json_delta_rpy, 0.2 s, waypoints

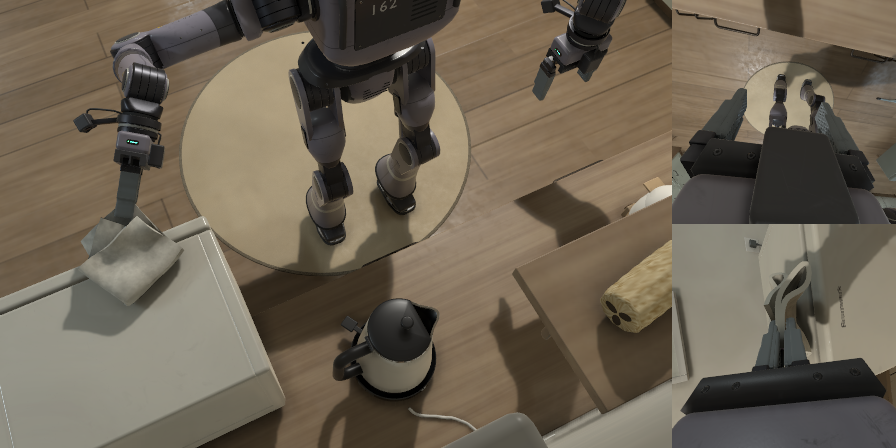R 409 -655 1239, 74 -52 -42, -50 -3 -86, 9. L 458 184 1166, 0 0 -100, 0 -100 0, 94. Camera 979 -523 2121, -41 17 -90, 42 91 -2

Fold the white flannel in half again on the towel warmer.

{"right": {"position": {"x": 5.9, "y": -5.6, "z": 31.8}, "rotation": {"roll": -1.1, "pitch": 11.9, "yaw": -1.2}, "grip": 0.07}, "left": {"position": {"x": 0.3, "y": 0.0, "z": 0.1}}}
